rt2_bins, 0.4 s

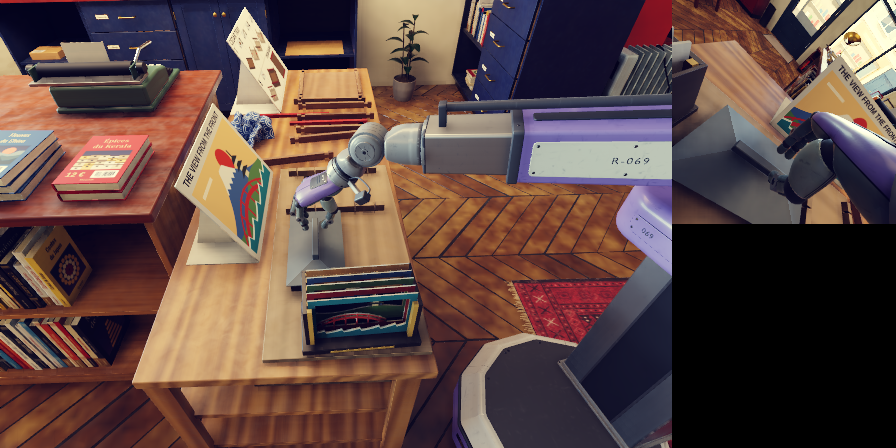R 667 -348 106, -3 -10 -99, 97 -26 0, 26, tips 15 27 122, 20 67 122, 4 69 123, -13 68 119, -27 71 108. Base. Camera 781 266 680, -19 -71 -68, -96 27 -1

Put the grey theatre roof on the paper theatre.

0 128 129 113 128 128 128 182 128 128 128 128 128 128 128 128 128 128 128 128 128 128 128 128 128 128
